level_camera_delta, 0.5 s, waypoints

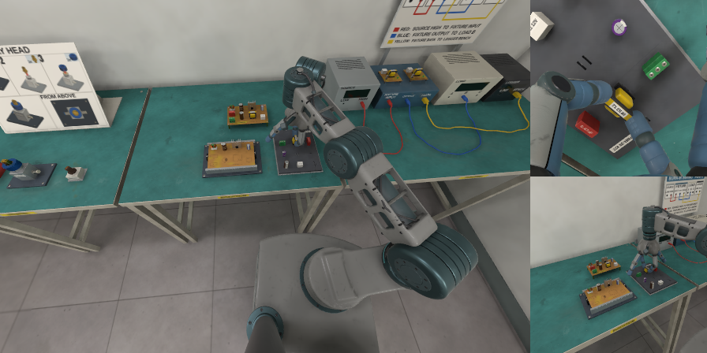R 119 597 521, 0 100 -1, -9 1 100, 26, tips 0 -22 157, 107 0 151, 0 23 158, -113 0 147. Camera 644, 0 86 51, 100 0 0

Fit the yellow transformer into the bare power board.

R496469499500506499485t500505498i500500500m500492497r499500500
